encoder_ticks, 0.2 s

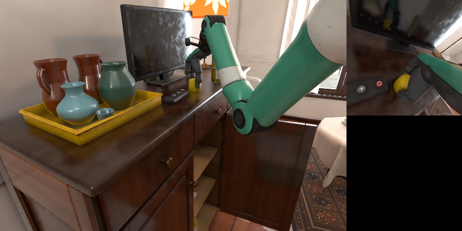R joints 43 30 108 1 -101 -1, 571 -417 1089, 0 0 -100, 76 -65 0, 48, tips 22 22 153, 30 91 154, 5 91 154. Camera 179 407 1312, 49 -78 -39, -86 -51 -4
2533,2393,3274,2061,899,2031,48,22,22,153,30,91,154,5,91,154

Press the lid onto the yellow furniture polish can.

2533,2395,3274,2062,896,2031,34,24,48,147,30,75,151,6,81,152
